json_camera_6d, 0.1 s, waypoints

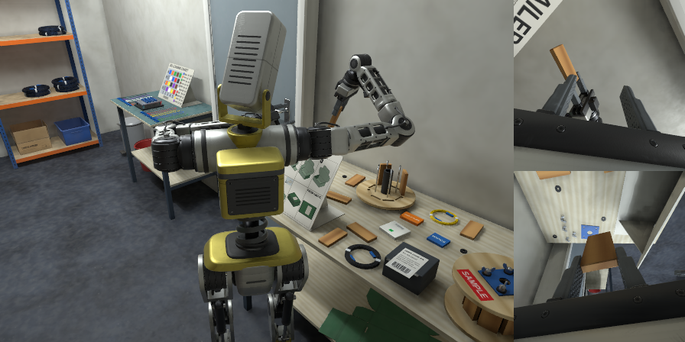R 324 -242 1436, -23 69 68, -62 44 -65, 45. L 122 -223 1418, 79 -30 54, -39 -92 6, 62. Base. Camera 1620, -2 -89 -46
{"right": {"position": [0.324, -0.242, 1.436], "rotation": [0.749, 0.573, -0.333, -0.623, 0.438, -0.648], "gripper": 0.045}, "left": {"position": [0.122, -0.223, 1.418], "rotation": [-0.474, 0.256, 0.842, -0.388, -0.920, 0.062], "gripper": 0.062}, "base": [0.000, 0.000, 0.000]}

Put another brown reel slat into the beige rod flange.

{"right": {"position": [0.399, -0.197, 1.437], "rotation": [0.905, 0.326, -0.274, -0.409, 0.491, -0.769], "gripper": 0.035}, "left": {"position": [0.122, -0.223, 1.418], "rotation": [-0.584, -0.095, 0.806, -0.186, -0.951, -0.247], "gripper": 0.062}, "base": [0.000, 0.000, -0.001]}
